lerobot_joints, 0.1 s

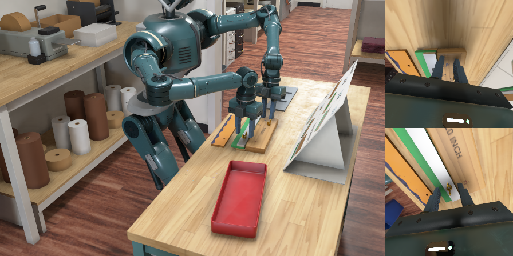R joints 84 48 -86 101 -94 91 -31, 466 -219 49, 0 0 -100, 99 -10 0, 42. L joints 105 10 -116 84 -69 57 150, 481 -33 38, 3 -21 -98, 99 -10 5, 23. Torso joints 361. Base. Camera 991 -1451 760, -46 76 -46, 86 50 -3
{"right_j1.pos": 84.1, "right_j2.pos": 48.1, "right_j3.pos": -85.8, "right_j4.pos": 101.4, "right_j5.pos": -93.9, "right_j6.pos": 90.6, "right_j7.pos": -31.2, "right_grip.pos": 39, "left_j1.pos": 104.7, "left_j2.pos": 9.7, "left_j3.pos": -116.4, "left_j4.pos": 84.3, "left_j5.pos": -68.5, "left_j6.pos": 56.9, "left_j7.pos": 150.2, "left_grip.pos": 21, "t1.pos": 360.9, "forward.pos": 0.0, "left.pos": 0.0, "turn_left.pos": 0.0}

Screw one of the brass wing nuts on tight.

{"right_j1.pos": 84.1, "right_j2.pos": 48.1, "right_j3.pos": -85.8, "right_j4.pos": 101.3, "right_j5.pos": -93.9, "right_j6.pos": 90.6, "right_j7.pos": -31.2, "right_grip.pos": 4, "left_j1.pos": 104.3, "left_j2.pos": 9.7, "left_j3.pos": -116.8, "left_j4.pos": 84.3, "left_j5.pos": -69.0, "left_j6.pos": 56.5, "left_j7.pos": 150.3, "left_grip.pos": 21, "t1.pos": 360.6, "forward.pos": -0.1, "left.pos": 0.0, "turn_left.pos": 0.0}
